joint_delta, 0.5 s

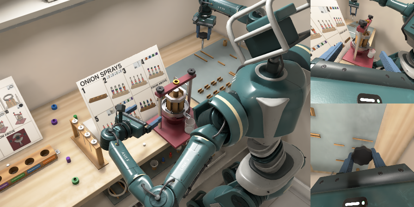R joints 97 26 -99 32 -81 91 -107, 636 -338 154, 0 0 -100, 92 38 0, 49. L joints 129 113 -132 116 -28 68 -84, 326 299 202, 25 -95 -21, -97 -25 0, 109. Torso joints 396. Base. Camera -399 824 1057, 58 -46 -67, -64 -77 -3

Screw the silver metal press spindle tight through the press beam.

R501500500501500500501494 L496494494523499471503500 B500514500
